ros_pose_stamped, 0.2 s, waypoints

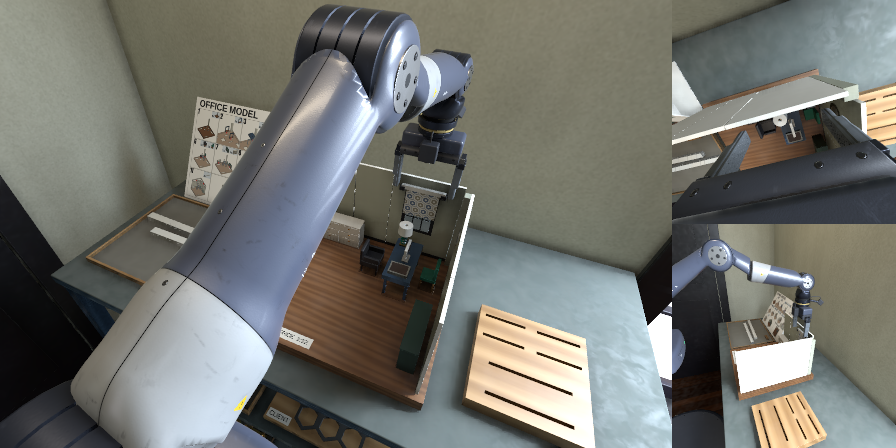R 702 -101 244, -1 0 -100, -3 -100 0, 104. Base. Camera 62 -156 660, 71 28 -65, 37 -93 1
pose: {position: {x: 0.7020, y: -0.1007, z: 0.2438}, orientation: {x: 1.000, y: -0.014, z: -0.005, w: 0.000}}
gripper: {position: 0.1043}
base: {forward: 0.0000, left: 0.0000, turn_left: 0.000}

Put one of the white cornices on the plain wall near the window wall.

pose: {position: {x: 0.6862, y: -0.1006, z: 0.2523}, orientation: {x: 1.000, y: -0.015, z: -0.005, w: 0.001}}
base: {forward: 0.0000, left: 0.0001, turn_left: 0.000}
